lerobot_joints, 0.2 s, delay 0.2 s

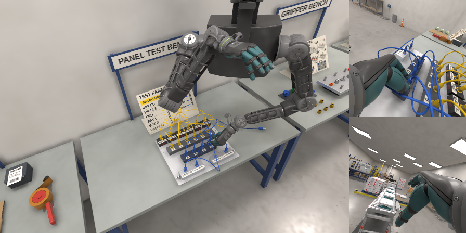R joints 59 12 -35 133 28 -82 47, 439 58 738, 47 60 -65, 63 28 72, 96, tips 15 -12 123, 21 106 124, 4 106 125, -13 107 122. L joints -2 27 -74 102 -27 -28 109, 194 -110 80, -19 -72 -67, -98 13 14, 2, tips 12 -34 125, 16 -57 126, 7 -45 63, -10 -44 56. Torso joints 565. Base. Camera 1067 -33 1109, -70 -24 -68, -25 97 -9
{"right_j1.pos": 59.2, "right_j2.pos": 11.8, "right_j3.pos": -34.6, "right_j4.pos": 133.1, "right_j5.pos": 27.5, "right_j6.pos": -81.9, "right_j7.pos": 47.1, "right_grip.pos": 100, "right_thumb_x.pos": 15.0, "right_thumb_y.pos": -12.0, "right_thumb_z.pos": 123.1, "right_index_x.pos": 21.1, "right_index_y.pos": 105.7, "right_index_z.pos": 124.2, "right_middle_x.pos": 4.0, "right_middle_y.pos": 106.2, "right_middle_z.pos": 125.3, "right_ring_x.pos": -12.5, "right_ring_y.pos": 106.7, "right_ring_z.pos": 121.6, "left_j1.pos": -2.4, "left_j2.pos": 27.5, "left_j3.pos": -74.1, "left_j4.pos": 101.7, "left_j5.pos": -27.3, "left_j6.pos": -28.1, "left_j7.pos": 109.2, "left_grip.pos": 2, "left_thumb_x.pos": 11.5, "left_thumb_y.pos": -34.1, "left_thumb_z.pos": 124.8, "left_index_x.pos": 15.8, "left_index_y.pos": -57.3, "left_index_z.pos": 125.9, "left_middle_x.pos": 6.9, "left_middle_y.pos": -44.8, "left_middle_z.pos": 62.6, "left_ring_x.pos": -10.2, "left_ring_y.pos": -43.6, "left_ring_z.pos": 55.9, "t1.pos": 565.4, "forward.pos": 0.0, "left.pos": 0.0, "turn_left.pos": 0.0}

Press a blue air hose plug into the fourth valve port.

{"right_j1.pos": 59.2, "right_j2.pos": 11.8, "right_j3.pos": -34.6, "right_j4.pos": 133.1, "right_j5.pos": 27.5, "right_j6.pos": -81.9, "right_j7.pos": 47.1, "right_grip.pos": 100, "right_thumb_x.pos": 14.9, "right_thumb_y.pos": -11.9, "right_thumb_z.pos": 123.1, "right_index_x.pos": 21.1, "right_index_y.pos": 105.6, "right_index_z.pos": 124.3, "right_middle_x.pos": 3.9, "right_middle_y.pos": 106.2, "right_middle_z.pos": 125.3, "right_ring_x.pos": -12.6, "right_ring_y.pos": 106.7, "right_ring_z.pos": 121.6, "left_j1.pos": -2.6, "left_j2.pos": 27.3, "left_j3.pos": -73.7, "left_j4.pos": 100.5, "left_j5.pos": -27.6, "left_j6.pos": -26.9, "left_j7.pos": 109.5, "left_grip.pos": 0, "left_thumb_x.pos": 17.3, "left_thumb_y.pos": -60.0, "left_thumb_z.pos": 114.8, "left_index_x.pos": 20.3, "left_index_y.pos": -32.7, "left_index_z.pos": 114.9, "left_middle_x.pos": 6.8, "left_middle_y.pos": -44.7, "left_middle_z.pos": 62.6, "left_ring_x.pos": -10.2, "left_ring_y.pos": -43.6, "left_ring_z.pos": 55.9, "t1.pos": 565.3, "forward.pos": 0.1, "left.pos": 0.0, "turn_left.pos": 0.0}
